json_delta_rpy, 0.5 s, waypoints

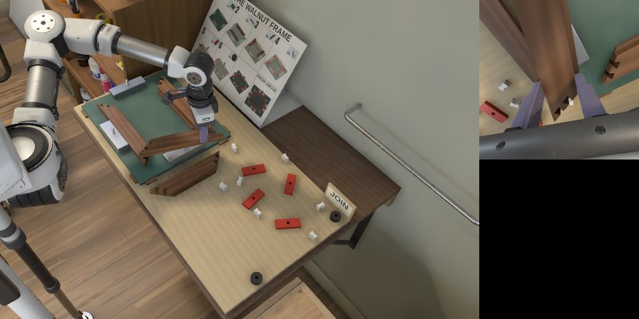R 675 44 128, 0 -1 -100, 28 96 -1, 42. Base. Camera 260 -658 1028, 39 49 -78, 82 -58 5

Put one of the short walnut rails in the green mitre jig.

{"arm": {"position": {"x": 14.9, "y": 73.2, "z": -29.5}, "rotation": {"roll": 0.2, "pitch": 0.4, "yaw": 19.0}, "grip": 0.29}}
